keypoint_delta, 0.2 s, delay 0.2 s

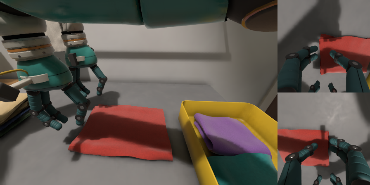R -163 192 204, 10 100 0, -99 10 4, 30, tips 0 -24 145, 12 23 146, -12 23 147. L -158 193 342, 8 100 -1, 99 -8 -9, 30, tips 0 24 146, 12 -23 146, -12 -23 146. Base. Head 4 30. Camera 1060, 0 50 87, 100 0 0

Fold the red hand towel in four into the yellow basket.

R497502501493501499502499501t500500500i500500500m500500500 L501502501502500501493500499t500500500i500500500m500499500 B500500500
